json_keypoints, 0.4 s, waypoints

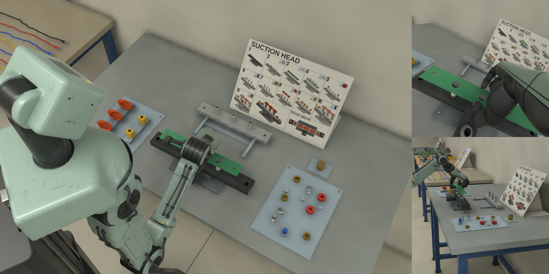R 410 287 123, -14 22 -97, 86 52 0, 25, tips 23 25 130, 23 86 131, 8 54 76, -14 51 67. Base. Camera 104 -464 1326, 24 54 -81, 89 -45 -4
{"arm": {"points": [426.7, 260.6, 239.1, 390.7, 275.4, 123.3, 429.4, 298.8, 123.1], "thumb": [22.6, 25.3, 129.7], "index": [23.3, 85.7, 131.0], "middle": [8.0, 53.8, 75.8], "ring": [-13.6, 51.5, 67.4]}, "base": [0.0, 0.0, 0.000]}

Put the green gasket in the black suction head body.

{"arm": {"points": [425.6, 260.9, 230.6, 396.1, 280.0, 114.9, 422.1, 295.4, 114.7], "thumb": [24.3, 48.4, 121.1], "index": [26.4, 64.1, 121.5]}}
